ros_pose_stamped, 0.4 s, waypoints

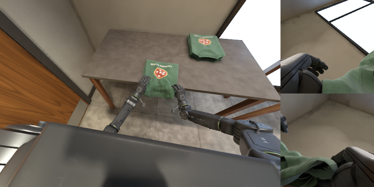R 537 -170 8, 85 40 -34, 31 14 94, 7, tips 14 33 103, 18 53 106, 3 51 105, -11 47 103, -23 46 92. L 542 20 23, 85 -39 -34, -31 15 -94, 78, tips 12 6 104, 18 -84 105, 3 -85 105, -10 -85 102, -24 -85 87. Base. Camera 119 10 586, 50 8 -86, 16 -99 0
right_pose: {position: {x: 0.5370, y: -0.1703, z: 0.0082}, orientation: {x: 0.439, y: 0.692, z: 0.485, w: 0.306}}
right_gripper: {position: 0.0070}
right_thumb: {thumb_x: 0.0142, thumb_y: 0.0327, thumb_z: 0.1032}
right_index: {index_x: 0.0182, index_y: 0.0532, index_z: 0.1062}
right_middle: {middle_x: 0.0027, middle_y: 0.0513, middle_z: 0.1050}
right_ring: {ring_x: -0.0114, ring_y: 0.0475, ring_z: 0.1030}
right_little: {little_x: -0.0234, little_y: 0.0462, little_z: 0.0918}
left_pose: {position: {x: 0.5422, y: 0.0203, z: 0.0226}, orientation: {x: -0.440, y: 0.691, z: -0.482, w: 0.310}}
left_gripper: {position: 0.0779}
left_thumb: {thumb_x: 0.0123, thumb_y: 0.0060, thumb_z: 0.1043}
left_index: {index_x: 0.0177, index_y: -0.0844, index_z: 0.1053}
left_middle: {middle_x: 0.0032, middle_y: -0.0846, middle_z: 0.1055}
left_ring: {ring_x: -0.0105, ring_y: -0.0851, ring_z: 0.1024}
left_little: {little_x: -0.0235, little_y: -0.0849, little_z: 0.0875}
base: {forward: 0.0000, left: 0.0000, turn_left: 0.000}

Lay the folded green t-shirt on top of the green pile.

right_pose: {position: {x: 0.5370, y: -0.1705, z: 0.0075}, orientation: {x: 0.439, y: 0.692, z: 0.484, w: 0.306}}
right_gripper: {position: 0.0000}
right_thumb: {thumb_x: 0.0152, thumb_y: 0.0509, thumb_z: 0.0948}
right_index: {index_x: 0.0170, index_y: 0.0362, index_z: 0.1001}
right_middle: {middle_x: 0.0033, middle_y: 0.0449, middle_z: 0.1021}
right_ring: {ring_x: -0.0109, ring_y: 0.0443, ring_z: 0.1018}
right_little: {little_x: -0.0234, little_y: 0.0461, little_z: 0.0918}
left_pose: {position: {x: 0.5413, y: 0.0216, z: 0.0181}, orientation: {x: -0.440, y: 0.691, z: -0.482, w: 0.310}}
left_gripper: {position: 0.0590}
left_thumb: {thumb_x: 0.0125, thumb_y: -0.0034, thumb_z: 0.1046}
left_index: {index_x: 0.0177, index_y: -0.0768, index_z: 0.1055}
left_middle: {middle_x: 0.0033, middle_y: -0.0780, middle_z: 0.1055}
left_ring: {ring_x: -0.0104, ring_y: -0.0753, ring_z: 0.1024}
left_little: {little_x: -0.0235, little_y: -0.0773, little_z: 0.0910}
base: {forward: 0.0000, left: 0.0001, turn_left: 0.000}
